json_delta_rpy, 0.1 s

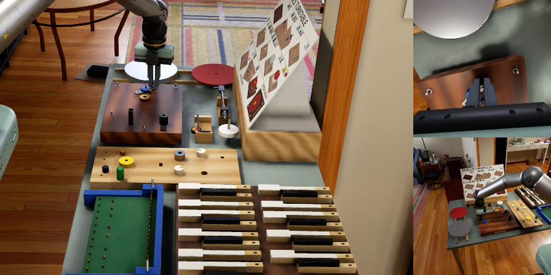R 484 461 826, 0 0 -100, 99 -17 0, 7. Base. Camera 542 -1275 1673, 5 86 -51, 100 -4 5

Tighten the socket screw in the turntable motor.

{"arm": {"position": {"x": 1.5, "y": -1.2, "z": -0.2}, "rotation": {"roll": 0.0, "pitch": 0.0, "yaw": -13.0}, "grip": 0.00}}
